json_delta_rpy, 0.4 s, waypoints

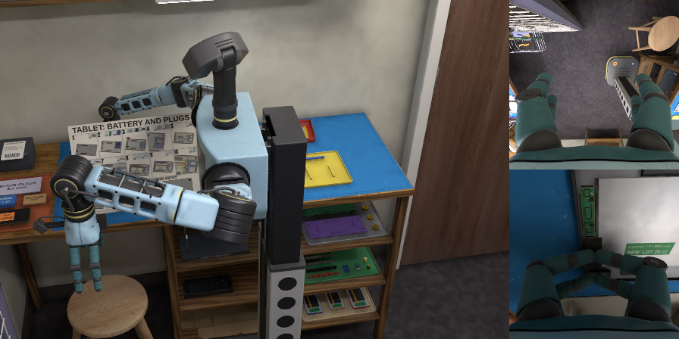R 393 -579 859, 0 7 -100, -100 -1 0, 0, tips 19 -6 109, 19 8 109, -19 8 109, -19 -8 109. L 387 409 1290, 0 0 -100, 0 -100 0, 112, tips 19 66 131, 19 -66 131, -19 -66 131, -19 66 131. Base. Camera 207 1409 2227, -13 -80 -59, -99 16 1

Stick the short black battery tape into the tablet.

{"right": {"position": {"x": -0.4, "y": -6.5, "z": -1.3}, "rotation": {"roll": -0.3, "pitch": -0.1, "yaw": 0.0}, "thumb": {"thumb_x": 0.0, "thumb_y": 3.5, "thumb_z": -2.1}, "index": {"index_x": 0.0, "index_y": -4.6, "index_z": -2.6}, "middle": {"middle_x": 0.0, "middle_y": -4.1, "middle_z": -2.3}, "ring": {"ring_x": 0.0, "ring_y": 4.0, "ring_z": -2.5}}, "left": {"position": {"x": -0.2, "y": 0.2, "z": 0.0}}, "base": {"forward": 0.1, "left": -0.2, "turn_left": 0.0}}
